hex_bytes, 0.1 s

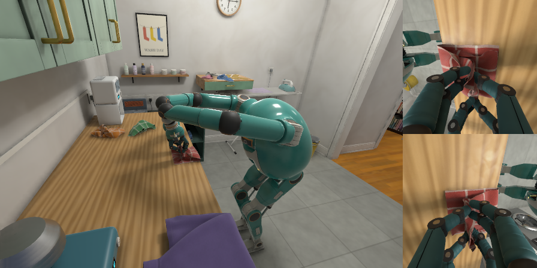R -114 495 884, 30 95 0, 90 -29 32, 0, tips 0 -7 145, 12 7 147, -12 4 147. L -88 497 812, 27 95 15, -94 29 -16, 0, tips 0 10 144, 12 -6 144, -12 -2 148. Base. Camera 1433, 1 44 90, 100 -3 0

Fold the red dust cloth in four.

8067BD8467ED802801FFF8008008008008008008007F37F981883A8418118027F6FFF8007EC7F38008107F38008137F3800800800
